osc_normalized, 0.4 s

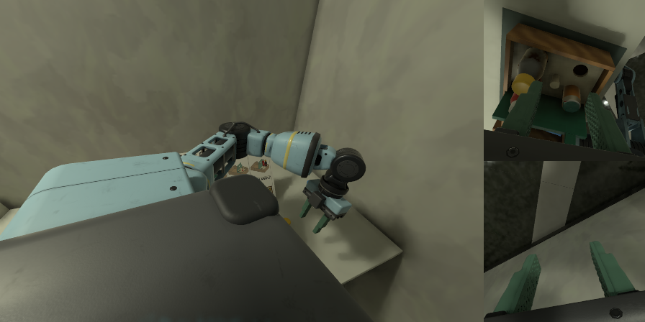R 271 -474 265, 8 -4 -100, 42 91 -1, 55. L 378 243 174, -26 2 -97, -7 -100 0, 48. Base. Head 62 35. Camera 53 78 609, 39 72 -57, 88 -47 0

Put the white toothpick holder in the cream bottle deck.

[0.000, 0.000, 0.000, 0.000, 0.000, 0.000, 0.01, 0.341, 0.205, 0.020, 0.002, -0.184, 0.110, 0.13, 0.000, 0.000, 0.000, 0.000, 0.000]
